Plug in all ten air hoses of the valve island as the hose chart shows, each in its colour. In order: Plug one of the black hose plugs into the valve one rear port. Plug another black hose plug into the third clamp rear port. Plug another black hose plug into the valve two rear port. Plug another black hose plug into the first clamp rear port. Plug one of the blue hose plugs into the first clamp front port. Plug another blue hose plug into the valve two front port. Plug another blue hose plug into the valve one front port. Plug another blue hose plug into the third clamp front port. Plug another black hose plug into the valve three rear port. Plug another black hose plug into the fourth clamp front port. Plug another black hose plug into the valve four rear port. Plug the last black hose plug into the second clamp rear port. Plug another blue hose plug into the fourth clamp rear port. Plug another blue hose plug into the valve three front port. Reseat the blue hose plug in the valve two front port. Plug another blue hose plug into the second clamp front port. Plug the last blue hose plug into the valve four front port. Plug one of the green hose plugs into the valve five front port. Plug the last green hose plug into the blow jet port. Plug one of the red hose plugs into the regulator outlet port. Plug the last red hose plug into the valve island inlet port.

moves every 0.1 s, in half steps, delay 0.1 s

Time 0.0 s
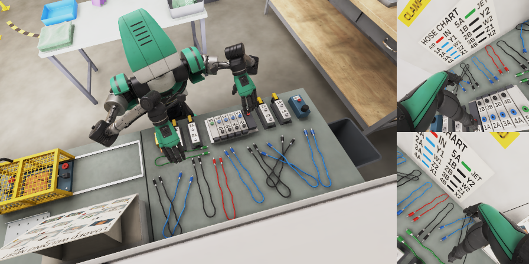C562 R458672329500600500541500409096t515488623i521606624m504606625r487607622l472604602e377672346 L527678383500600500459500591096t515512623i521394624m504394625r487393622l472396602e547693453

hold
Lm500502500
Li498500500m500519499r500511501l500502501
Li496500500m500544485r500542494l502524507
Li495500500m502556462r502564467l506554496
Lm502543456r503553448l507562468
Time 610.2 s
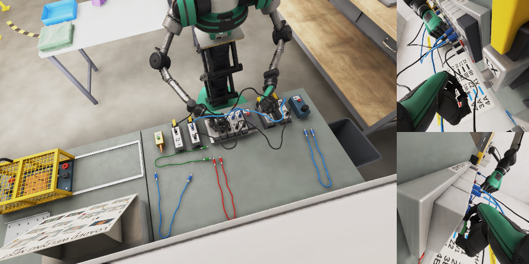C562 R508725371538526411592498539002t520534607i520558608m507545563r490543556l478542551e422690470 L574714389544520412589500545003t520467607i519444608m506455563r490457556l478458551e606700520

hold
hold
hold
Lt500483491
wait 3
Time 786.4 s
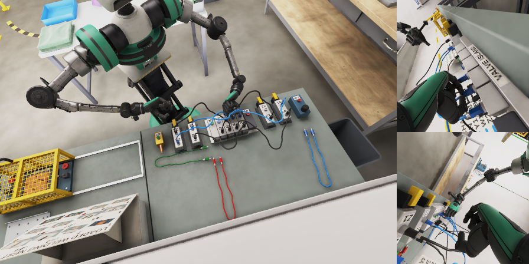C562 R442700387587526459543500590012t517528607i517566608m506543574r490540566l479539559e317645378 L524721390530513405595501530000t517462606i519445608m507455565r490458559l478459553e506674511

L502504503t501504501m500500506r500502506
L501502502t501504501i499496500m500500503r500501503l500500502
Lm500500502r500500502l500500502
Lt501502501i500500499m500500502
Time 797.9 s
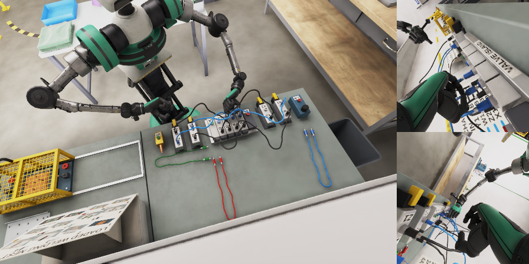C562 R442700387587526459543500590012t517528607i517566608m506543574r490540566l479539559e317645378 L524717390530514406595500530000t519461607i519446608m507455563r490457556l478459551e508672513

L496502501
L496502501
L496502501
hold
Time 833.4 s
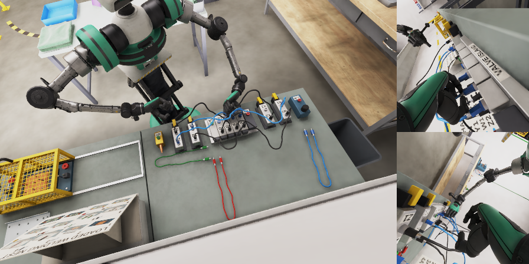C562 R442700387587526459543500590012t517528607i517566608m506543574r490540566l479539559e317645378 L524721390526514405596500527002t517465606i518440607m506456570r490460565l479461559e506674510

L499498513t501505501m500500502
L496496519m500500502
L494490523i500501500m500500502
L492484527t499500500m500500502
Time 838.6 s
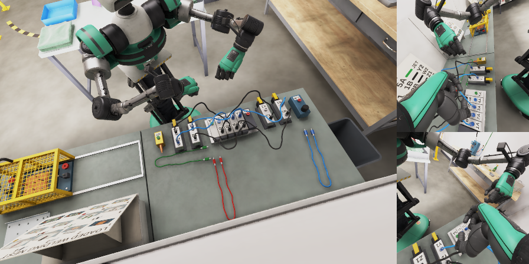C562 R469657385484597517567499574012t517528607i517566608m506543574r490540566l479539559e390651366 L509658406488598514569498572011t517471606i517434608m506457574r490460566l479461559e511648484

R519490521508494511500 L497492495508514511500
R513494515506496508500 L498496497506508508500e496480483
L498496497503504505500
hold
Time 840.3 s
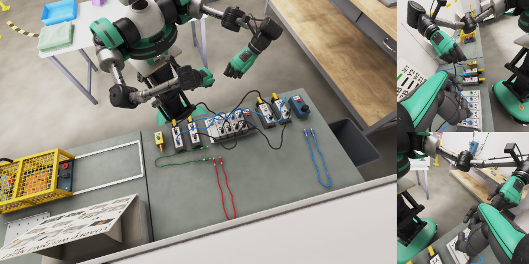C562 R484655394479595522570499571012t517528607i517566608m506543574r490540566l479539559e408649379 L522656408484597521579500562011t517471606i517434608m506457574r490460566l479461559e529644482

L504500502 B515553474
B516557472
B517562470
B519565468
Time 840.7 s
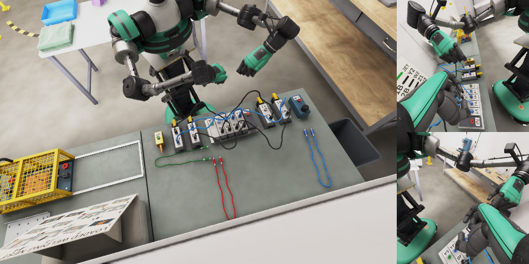C562 R498655398480595524576499566012t517528607i517566608m506543574r490540566l479539559e421649389 L537656410486597522583500556011t517471606i517434608m506457574r490460566l479461559e550644483

B520568467
B520570465
B521573464
B522575463
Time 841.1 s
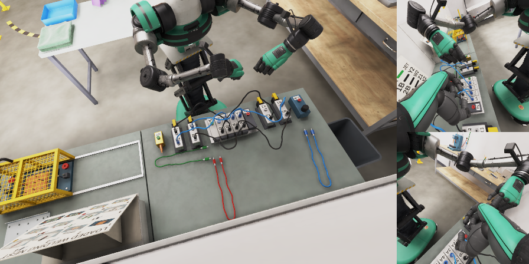C562 R516656403483595525581499558012t517528607i517566608m506543574r490540566l479539559e439649401 L556656410488597523588500547011t517471606i517434608m506457574r490460566l479461559e576644482

B523576463
B522577463
B522577462
B523577462
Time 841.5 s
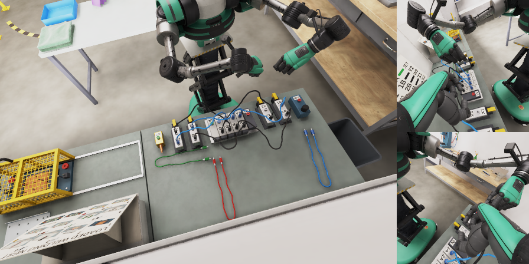C562 R537656406485595527587499549012t517528607i517566608m506543574r490540566l479539559e459649412 L577656409490597524593500538011t517471606i517434608m506457574r490460566l479461559e604644478

B523577462
B522576463
B521575464
B521573465
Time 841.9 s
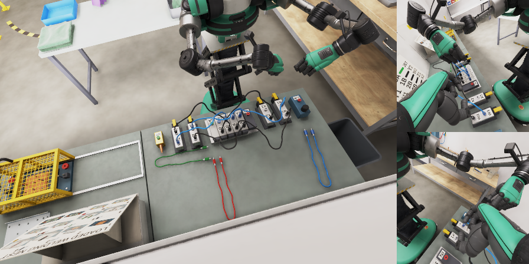C562 R557656406488595528592500540012t517528607i517566608m506543574r490540566l479539559e481649421 L598656405493597525596500528011t517471606i517434608m506457574r490460566l479461559e632644471

B521571465
B520568466
B519565468
B517561470
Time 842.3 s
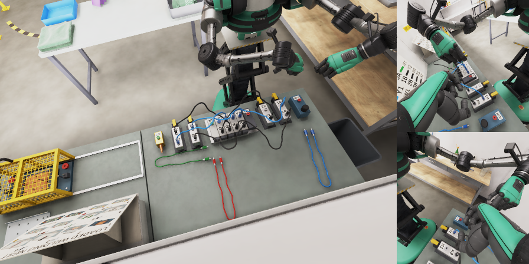C562 R576656405491595529595500531012t517528607i517566608m506543574r490540566l479539559e501649427 L616656400495597526598500519011t517471606i517434608m506457574r490460566l479461559e656644463

B516557472
B515553474
B514549476
B512544479
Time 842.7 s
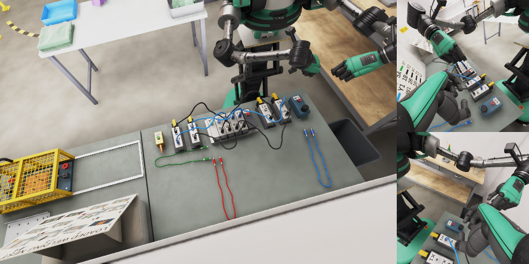C562 R590655403493595530597500524012t517528607i517566608m506543574r490540566l479539559e517649430 L630656395497597526599500511011t517471606i517434608m506457574r490460566l479461559e674644454

B510539481
B509534484
B508529486
B506523489
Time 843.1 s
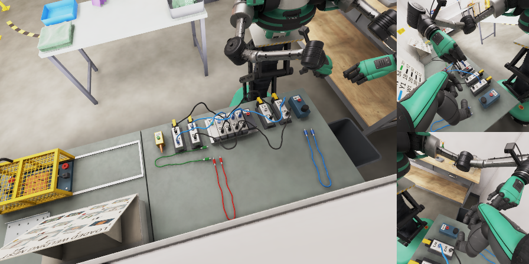C562 R599656401494595530598500519012t517528607i517566608m506543574r490540566l479539559e528649432 L639656391498597526600500507011t517471606i517434608m506457574r490460566l479461559e686644448

B505517492
B503511495
hold
hold
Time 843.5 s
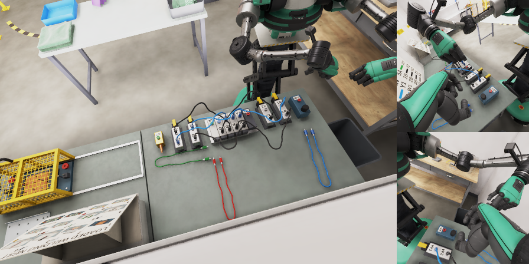C562 R603656400495595530598500517012t517528607i517566608m506543574r490540566l479539559e531649432 L642656389499596526600500505011t517471606i517434608m506457574r490460566l479461559e690644446

hold
R498502501 L498502501
R502516499e510530498 L502516499e491528494
R503532498e517556496 L503534498e486556490
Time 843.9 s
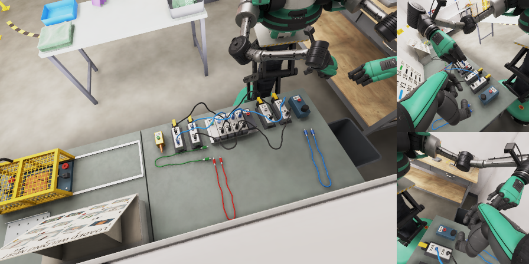C562 R602656400495595530598499517012t517528607i517566608m506543574r490540566l479539559e532650432 L641657390499597526600500505011t517471606i517434608m506457574r490460566l479461559e689646446

R502550499e518576495 L501552497e485576489
R499556498e515576494 L499556498e489576491
R499552498e511568495 L497552499502500499500e492568491
R500544500e509560492 L498542501e493560490
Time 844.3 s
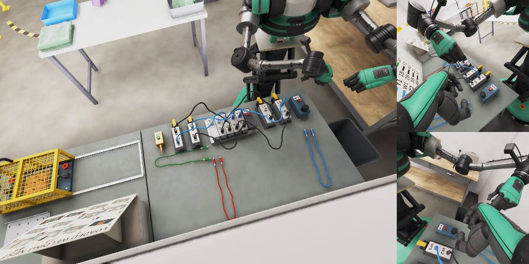C562 R602668399495595531598499517012t517528607i517566608m506543574r490540566l479539559e535666431 L641668389499596527600500505011t517471606i517434608m506457574r490460566l479461559e687661444

R501540502e508556490 L501540502e495558489
R501542502e506560491 L501542502e496562491
R501542502e508560490 L500542500e499560491
R498538501e508560490 L500538500e503554491
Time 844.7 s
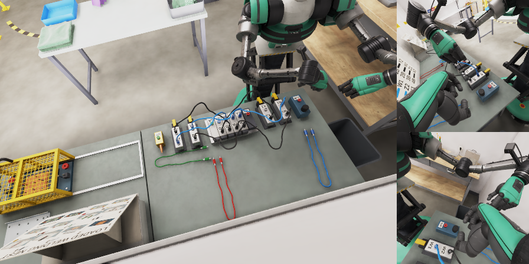C562 R602676399495595530598499517012t517528607i517566608m506543574r490540566l479539559e536677429 L642677389499596527600500505011t517471606i517434608m506457574r490460566l479461559e686673442

R499530503e508554487 L499528503e506548488
R499514503e509538489 L499514503498500501500e506532491
L499502503
R499494503 L499494503
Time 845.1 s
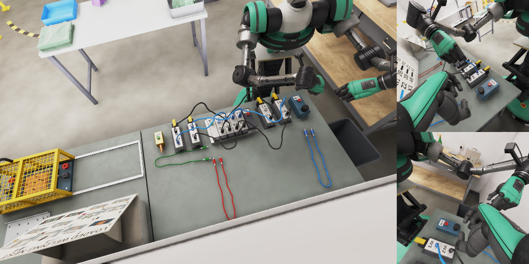C562 R602680399495595530598499517012t517528607i517566608m506543574r490540566l479539559e538685427 L642681389499597526600500505011t517471606i517434608m506457574r490460566l479461559e687680440

hold
hold
hold
L499520488497500499500e507500503
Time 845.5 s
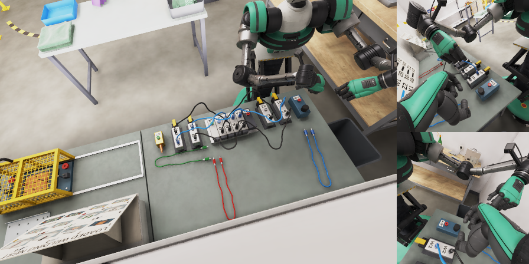C562 R602680400495595530598499518012t517528607i517566608m506543574r490540566l479539559e537685427 L641680390499597526600500505011t517471606i517434608m506457574r490460566l479461559e687680441

L498540477494500499500e513498505
L497562463490498500500e520498508
L494576456487496499500
L492586454486496500500
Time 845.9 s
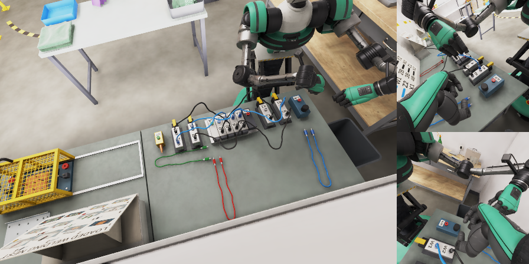C562 R602680400495595530598499517012t517528607i517566608m506543574r490540566l479539559e537685427 L641691383499598520600500506011t517471606i517434608m506457574r490460566l479461559e690680442

L488590458486496500500
L484592460484496499500
L482592464486498497500
L482592467490498500500
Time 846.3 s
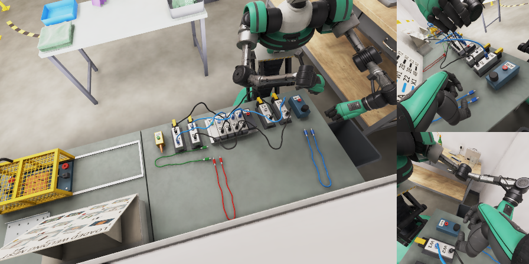C562 R602680400495595530598499518012t517528607i517566608m506543574r490540566l479539559e537685427 L638710374500599511600499508011t517471606i517434608m506457574r490460566l479461559e687686442

L480592468
L480592468
L479590470
L480582475
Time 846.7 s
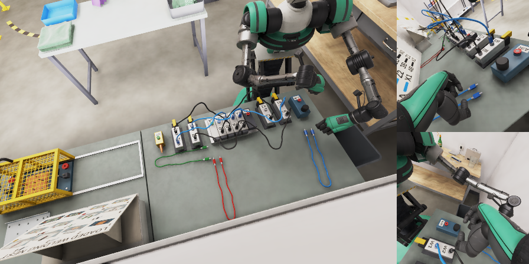C562 R602680400495595530598500518012t517528607i517566608m506543574r490540566l479539559e538685427 L634728368499600510600500509011t517471606i517434608m506457574r490460566l479461559e680689441

L484570480
L486550487
L490534492
L495518496
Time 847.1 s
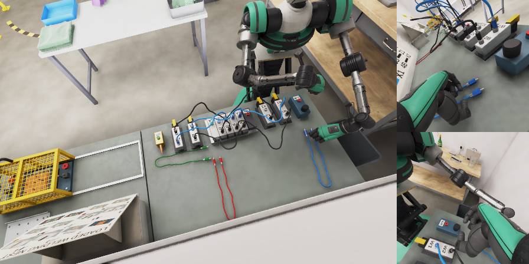C562 R602680400495595530598499518012t517528607i517566608m506543574r490540566l479539559e538685427 L631739365499600510600500509011t517471606i517434608m506457574r490460566l479461559e673690440

hold
hold
hold
L501502502
R500500500 L503506501500502500500
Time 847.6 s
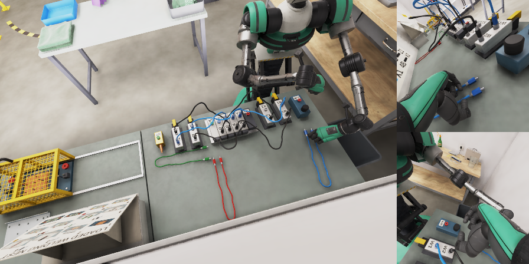C562 R602680400495595530598499518012t517528607i517566608m506543574r490540566l479539559e538685427 L631740364499600509600500509011t517471606i517434608m506457574r490460566l479461559e673690439

L504510502
L504510502
L504512502
L503510501
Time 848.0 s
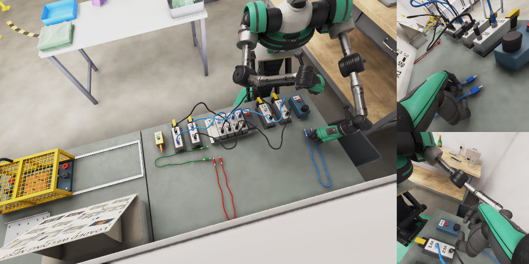C562 R602680400495595530598499518012t517528607i517566608m506543574r490540566l479539559e538685427 L632743365499600509600500508011t517471606i517434608m506457574r490460566l479461559e673691440

L501510502
L501510504
L501512504
L499508503
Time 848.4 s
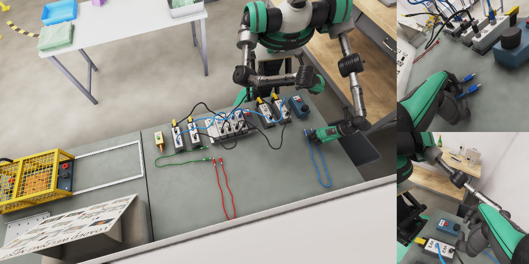C562 R602680400495595530598499518012t517528607i517566608m506543574r490540566l479539559e538685427 L632745365499600509600500508011t517471606i517434608m506457574r490460566l479461559e673692440

L499506503500502500500
L502502503
L508502504
L512500506
